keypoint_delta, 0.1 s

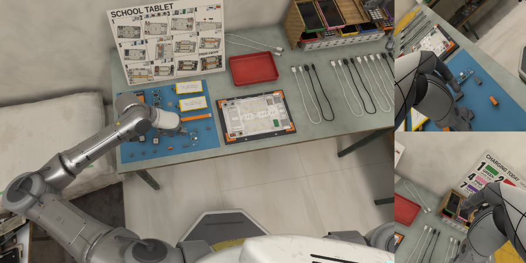R 429 490 460, 0 100 0, -6 0 100, 104, tips 9 -10 133, 25 112 135, 7 113 135, -11 113 131. L -106 907 340, -1 100 1, -100 -1 -4, 15, tips 16 -29 122, 18 -73 123, 7 -47 80, -11 -44 71. Base. Camera 956, -1 93 36, 100 1 0

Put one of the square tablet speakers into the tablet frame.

R500500500499500500499500500 L460504487495499512495500511t500500500i500500500m500500500r500500499 B500500500
